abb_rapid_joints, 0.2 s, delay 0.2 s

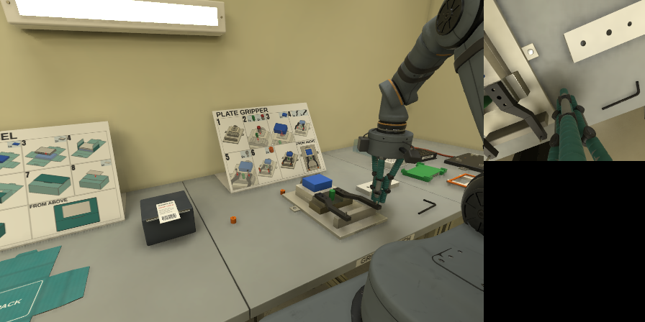R joints 89 -59 28 102 -16 58 -68, 384 -340 880, 1 -1 -100, 40 -92 1, 8. Torso joints 683. Base. Camera -20 238 1222, 88 -34 -34, -38 -93 -4
MoveAbsJ [89.1,-59.5,27.6,102.4,-15.6,57.7,-68.3], vmax, fine, tool0;
g_MoveTo 8.3;
Set_torso [683.1];
Set_base [0.0,0.0,0.0];

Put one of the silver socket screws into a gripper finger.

MoveAbsJ [93.4,-68.2,16.7,110.8,-12.9,46.5,-85.9], vmax, fine, tool0;
g_MoveTo 0.0;
Set_base [0.1,0.0,0.0];
